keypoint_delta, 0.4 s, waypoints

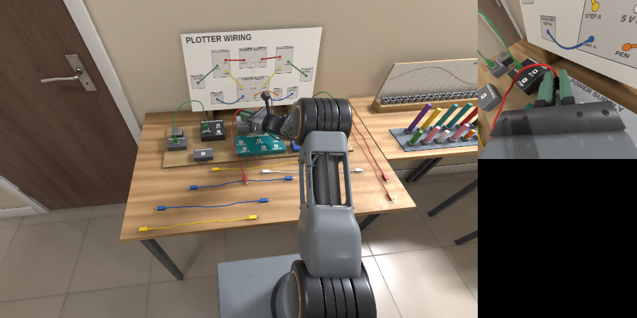R 24 599 692, -77 21 61, 62 0 78, 11. Base. Head -7 52. Camera 693, 0 78 62, 100 0 0

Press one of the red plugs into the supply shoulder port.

R500509500507500508493500491 B500500500
